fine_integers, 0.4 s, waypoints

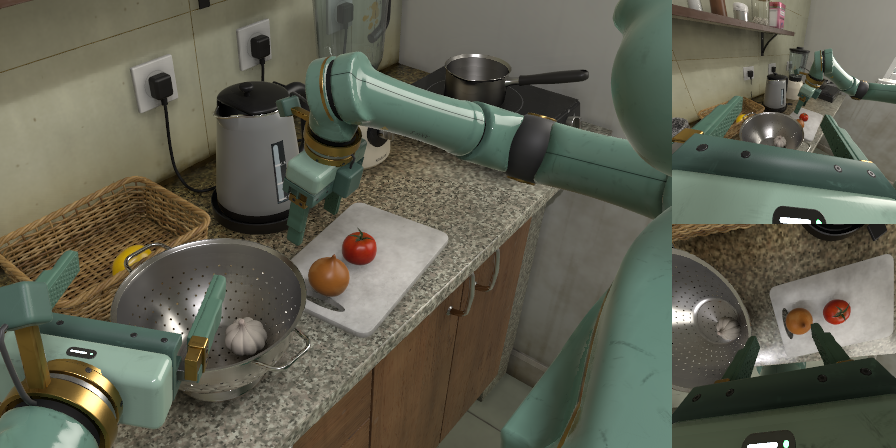R 549 -121 160, 23 1 -97, 10 -100 2, 73. L 435 206 334, 57 -82 -7, -82 -56 -12, 110. Camera 63 401 678, 52 -61 -59, -76 -65 0
54906,-12115,16006,31126,1539,3604,7277,43468,20614,33404,16788,-10162,16728,11000

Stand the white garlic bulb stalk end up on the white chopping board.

54680,-6147,16895,30535,8330,3368,7277,43445,20622,33422,16784,-10167,16729,11000
